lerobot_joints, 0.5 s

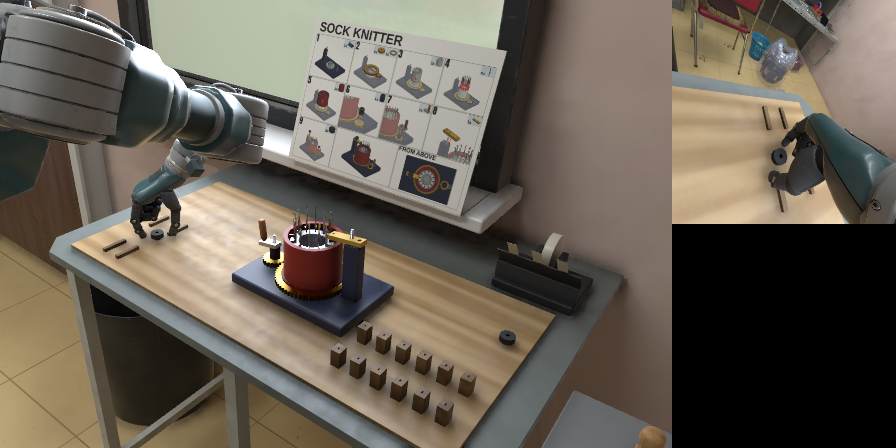R joints 65 -5 -95 43 -66 68 86, 488 172 26, 0 0 -100, -65 76 0, 27, tips 15 17 124, 15 75 125, 6 43 74, -10 40 66, -21 39 59. Torso joints 815. Base. Camera -298 -619 636, 79 39 -48, 46 -89 4
{"j1.pos": 64.6, "j2.pos": -4.7, "j3.pos": -95.2, "j4.pos": 42.8, "j5.pos": -66.4, "j6.pos": 67.6, "j7.pos": 85.7, "grip.pos": 28, "thumb_x.pos": 15.2, "thumb_y.pos": 17.3, "thumb_z.pos": 124.5, "index_x.pos": 15.2, "index_y.pos": 74.8, "index_z.pos": 125.4, "middle_x.pos": 6.1, "middle_y.pos": 43.3, "middle_z.pos": 74.1, "ring_x.pos": -10.0, "ring_y.pos": 39.9, "ring_z.pos": 66.0, "little_x.pos": -21.3, "little_y.pos": 39.4, "little_z.pos": 59.2, "t1.pos": 815.1, "forward.pos": 0.0, "left.pos": 0.0, "turn_left.pos": 0.0}

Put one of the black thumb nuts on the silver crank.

{"j1.pos": 65.4, "j2.pos": 4.9, "j3.pos": -98.6, "j4.pos": 60.9, "j5.pos": -71.9, "j6.pos": 47.6, "j7.pos": 114.9, "grip.pos": 26, "thumb_x.pos": 15.2, "thumb_y.pos": 18.3, "thumb_z.pos": 124.5, "index_x.pos": 15.2, "index_y.pos": 75.4, "index_z.pos": 125.3, "middle_x.pos": 5.9, "middle_y.pos": 43.1, "middle_z.pos": 74.5, "ring_x.pos": -10.0, "ring_y.pos": 39.8, "ring_z.pos": 66.1, "little_x.pos": -21.7, "little_y.pos": 39.5, "little_z.pos": 59.5, "t1.pos": 815.1, "forward.pos": 0.0, "left.pos": -0.1, "turn_left.pos": 0.0}
